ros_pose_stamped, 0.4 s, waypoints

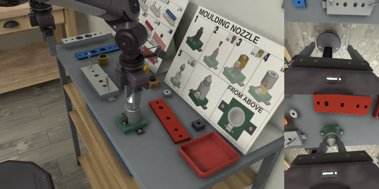R 542 -354 90, 1 1 -100, 8 -100 -1, 34. L 374 -31 164, 0 0 -100, 0 -100 0, 110. Base. Camera 279 -953 611, 35 72 -60, 90 -43 1
right_pose: {position: {x: 0.5416, y: -0.3540, z: 0.0902}, orientation: {x: -0.999, y: -0.039, z: -0.003, w: 0.005}}
right_gripper: {position: 0.0337}
left_pose: {position: {x: 0.3744, y: -0.0314, z: 0.1637}, orientation: {x: -1.000, y: 0.000, z: 0.001, w: 0.001}}
left_gripper: {position: 0.1100}
base: {forward: 0.0000, left: 0.0000, turn_left: 0.000}

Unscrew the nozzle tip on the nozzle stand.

right_pose: {position: {x: 0.5414, y: -0.3532, z: 0.0902}, orientation: {x: -0.961, y: -0.276, z: -0.003, w: 0.006}}
right_gripper: {position: 0.0282}
left_pose: {position: {x: 0.3743, y: -0.0312, z: 0.1637}, orientation: {x: -1.000, y: 0.000, z: 0.000, w: 0.000}}
